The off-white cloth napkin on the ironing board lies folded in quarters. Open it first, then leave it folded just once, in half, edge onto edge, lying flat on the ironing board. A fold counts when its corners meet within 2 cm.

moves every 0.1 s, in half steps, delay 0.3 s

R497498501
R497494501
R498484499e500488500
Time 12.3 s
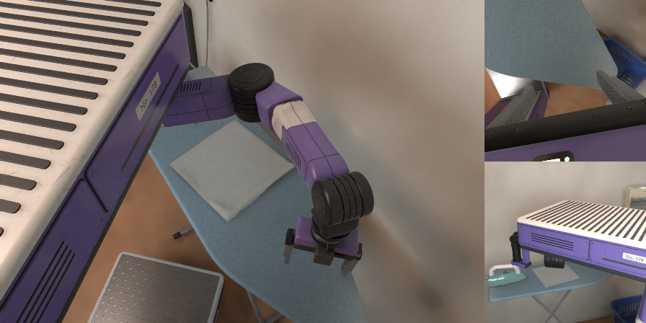C552 R540690322500600500597500477110e508636400

R498472499e500474500
R498464499e500464500
R497456501e500458500
R497444501e498452499
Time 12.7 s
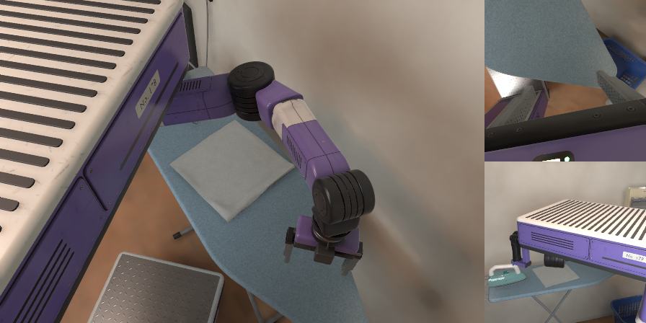C552 R540686322500600500597500477110e508633400

R497448501e498456499
R498460499e500464500
R498458499e500462500
R497458501e500460500
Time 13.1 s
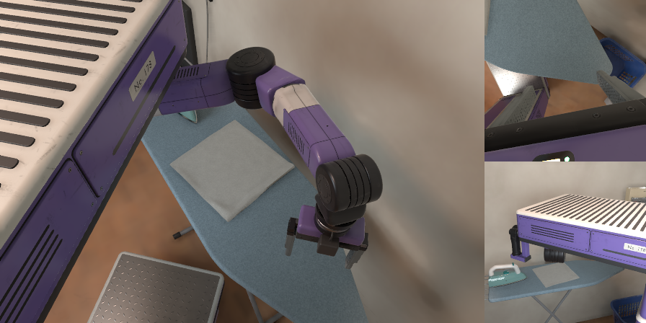C552 R540677322500600500597500477110e507625399

R497462501e500462500
R497460501e500462500
R498460499e500462500
R498458499e500462500
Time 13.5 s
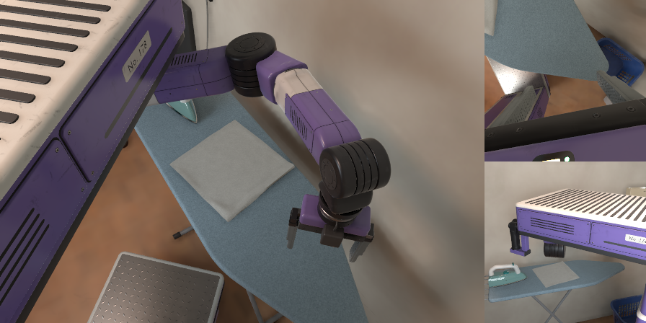C552 R540669322500600500597500477110e507617399

R497458501e500462500
R497462501e500464500
R497462501e500464500
R497462501e500464500
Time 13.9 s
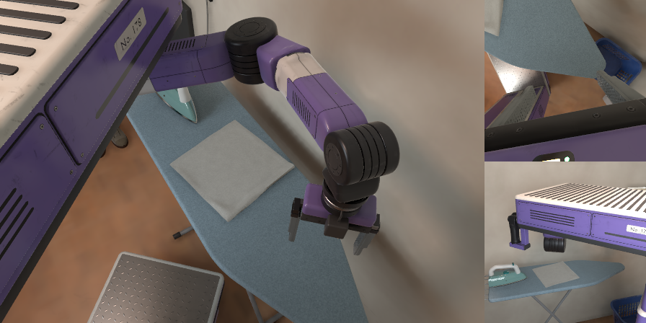C552 R540660322500600500597500477110e507608399

R498464499e500466500
R498464499e500466500
R497462501e500464500
R497464501e502466501
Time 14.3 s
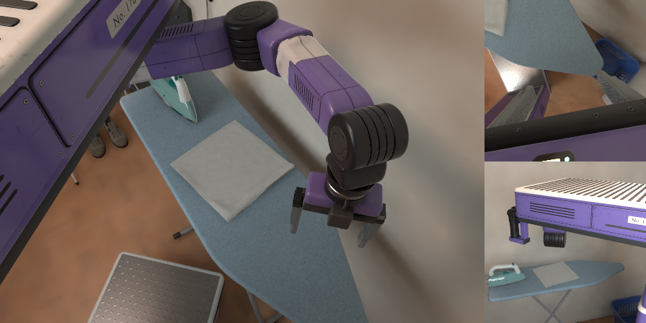C552 R540652322500600500597500477110e507600399

R497474501e502472501
hold
hold
hold
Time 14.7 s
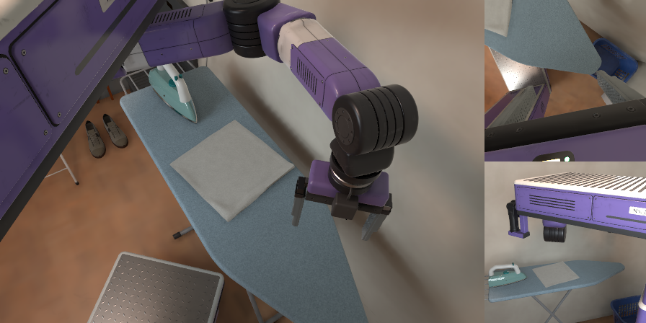C552 R540645322500600500597500477110e507593399

hold
hold
R486506517500502500460
R474520540500506500460
